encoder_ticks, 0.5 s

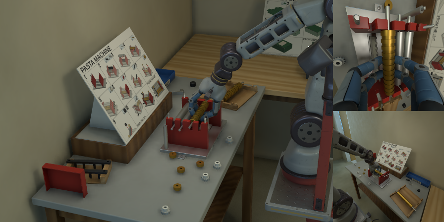R joints -9 -14 139 -9 29 16, 695 43 101, 45 0 -90, 90 0 45, 20, tips 19 -18 146, 18 19 146, -18 19 146, -18 -18 146. Torso joints 209. Base. Camera 191 1615 976, 33 -82 -46, -94 -35 -5
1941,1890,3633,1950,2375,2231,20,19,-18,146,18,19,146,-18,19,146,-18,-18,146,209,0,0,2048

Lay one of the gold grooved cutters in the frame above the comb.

1941,1902,3649,1942,2348,2239,6,19,4,136,18,-12,131,-18,-12,131,-18,14,130,209,0,0,2048
